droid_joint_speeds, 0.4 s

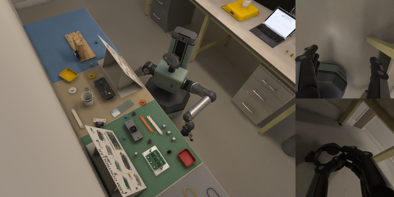R joints 11 41 -21 48 59 -55 101, 389 -822 86, -8 -96 -25, -70 -13 70, 0, tips 0 -6 144, 23 2 145, 0 8 147, -23 4 145. L joints 144 35 -144 85 -79 43 -96, 558 364 468, 0 0 -100, 77 -63 0, 126, tips 0 76 145, 23 -74 147, 0 -74 147, -23 -74 147. Torso joints 37. Base. Camera 1374 266 2160, -51 -18 -84, -45 89 8

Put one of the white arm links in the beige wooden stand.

[-0.04, 0.04, 0.02, 0.11, 0.05, -0.05, -0.07, 1.00, 0.000, 0.000, 0.000, 0.000, 0.000, 0.000, 0.000, 0.000, 0.000, 0.000, 0.000, 0.000, 0.00, 0.00, 0.00, 0.00, 0.00, 0.00, 0.00, 0.00, 0.000, 0.000, 0.000, 0.000, 0.000, 0.000, 0.000, 0.000, 0.000, 0.000, 0.000, 0.000, 0.000, 0.000, 0.000, 0.000]
